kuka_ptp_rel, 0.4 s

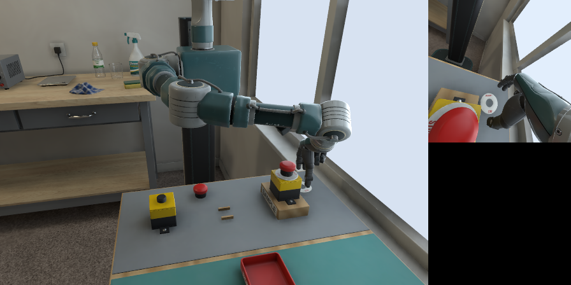R joints 90 -8 -94 61 128 -88 -94, 427 215 47, 1 0 -100, -95 32 -1, 75, tips 15 2 124, 24 92 126, 6 91 125, -10 41 66, -21 39 60. Torso joints 571. Base. Camera 1019 -175 465, -88 19 -44, 22 98 0

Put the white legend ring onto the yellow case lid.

PTP_REL {A1 -2.24, A2 0.32, A3 -0.48, A4 -0.18, A5 -1.19, A6 0.84, A7 -1.22}
GRIP(68.9)
SET_thumb({thumb_x 0.0, thumb_y 3.9, thumb_z 1.0})
SET_index({index_x 0.0, index_y -3.0, index_z 0.0})
SET_middle({middle_x 0.0, middle_y -2.8, middle_z 0.0})
